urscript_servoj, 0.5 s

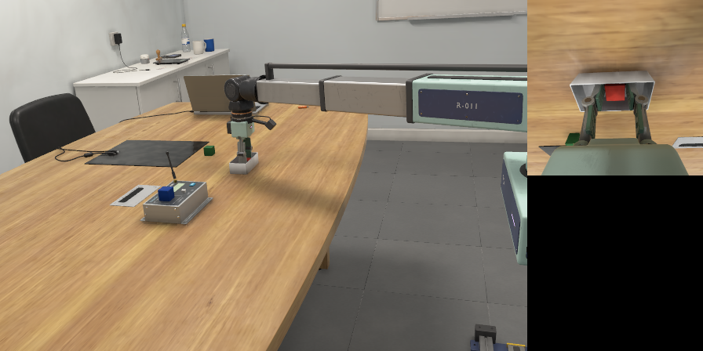R joints 27 87 228 215 0 -87 -26, 857 -404 25, 0 0 -100, 0 100 0, 36. Torso joints 555. Base. Camera 276 1104 551, 31 -89 -34, -95 -31 -7
servoj([0.4642, 1.5239, 0.228, 0.215, 0.0028, -1.5230, -0.4620])
rq_move(160)
set_torso([0.555])
set_base([0.000, 0.000, 0.0000])

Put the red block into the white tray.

servoj([0.4639, 1.5496, 0.227, 0.214, 0.0028, -1.5481, -0.4618])
rq_move(60)
